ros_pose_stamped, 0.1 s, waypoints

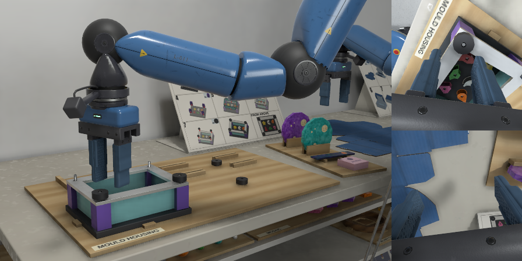R 485 -271 142, 0 0 -100, 0 100 0, 94. L 331 614 108, 0 0 -100, 96 30 0, 41. Base. Camera -318 960 345, 76 -62 -21, -63 -77 1
right_pose: {position: {x: 0.4854, y: -0.2710, z: 0.1415}, orientation: {x: 0.000, y: -1.000, z: 0.000, w: 0.000}}
right_gripper: {position: 0.0940}
left_pose: {position: {x: 0.3314, y: 0.6140, z: 0.1076}, orientation: {x: 0.593, y: 0.805, z: 0.002, w: 0.000}}
left_gripper: {position: 0.0414}
base: {forward: 0.0000, left: 0.0000, turn_left: 0.000}

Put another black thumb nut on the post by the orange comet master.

right_pose: {position: {x: 0.4852, y: -0.2716, z: 0.1417}, orientation: {x: 0.000, y: -1.000, z: 0.000, w: 0.000}}
left_pose: {position: {x: 0.3361, y: 0.5612, z: 0.1073}, orientation: {x: 0.429, y: 0.903, z: 0.002, w: 0.000}}
base: {forward: 0.0005, left: -0.0004, turn_left: 0.000}
